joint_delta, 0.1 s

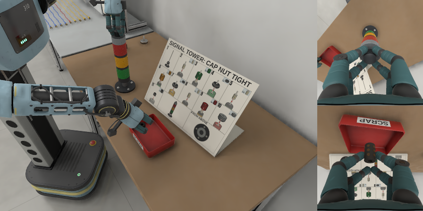R joints 100 51 -120 86 115 -36 -118, 604 -214 115, 38 43 -82, -75 66 0, 17, tips 18 -17 131, 19 16 131, -19 9 129, -19 -6 128. L joints 122 35 -105 103 -64 89 155, 437 110 294, 0 0 -100, -2 100 0, 8, tips 18 11 132, 19 -13 131, -19 -13 131, -19 12 131. Torso joints 696. Base. Camera 724 -710 691, -10 71 -70, 99 14 0

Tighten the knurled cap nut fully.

R500500500500500501500485t500506498i500491497m500499500r500501499 L494505507502497501440492t500491496i500512495m500513495r500489495 B500500500
